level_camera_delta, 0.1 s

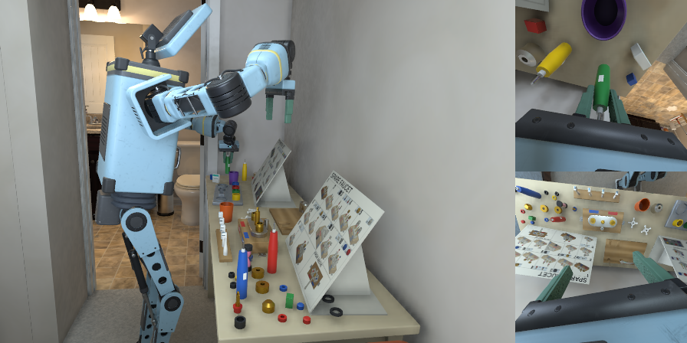R 71 85 1183, 0 100 0, -46 0 89, 110. L -155 400 2007, -7 94 33, -98 1 -22, 26. Base. Camera 1317, 1 22 98, 100 -4 0

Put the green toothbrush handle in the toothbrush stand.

R500500499 L506476480500519500474 B500500500
